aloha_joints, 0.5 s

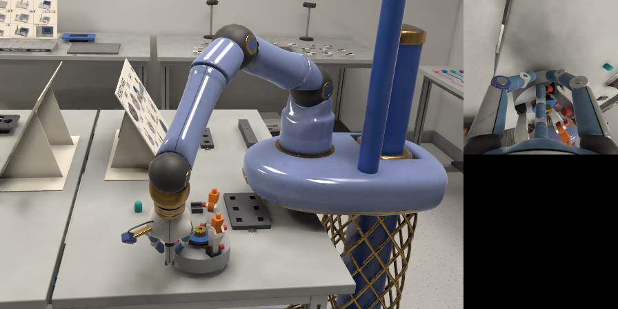R joints -38 60 19 73 -32 73 159, 435 331 882, -1 -40 -92, -4 -91 40, 20, tips 0 -18 147, 16 9 147, -15 9 146. Torso joints 590. Base. Camera 470 1318 1526, -15 -91 -39, -99 14 4
[-0.659, 1.045, 0.333, 1.268, -0.561, 1.267, 2.775, 0.14, 0.000, -0.018, 0.147, 0.016, 0.009, 0.147, -0.015, 0.009, 0.146, 0.590, 0.000, 0.000, 0.000]

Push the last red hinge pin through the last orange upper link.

[-0.643, 1.022, 0.328, 1.315, -0.562, 1.243, 2.774, 0.14, 0.000, -0.017, 0.146, 0.016, 0.009, 0.147, -0.016, 0.009, 0.146, 0.590, 0.000, 0.000, 0.000]
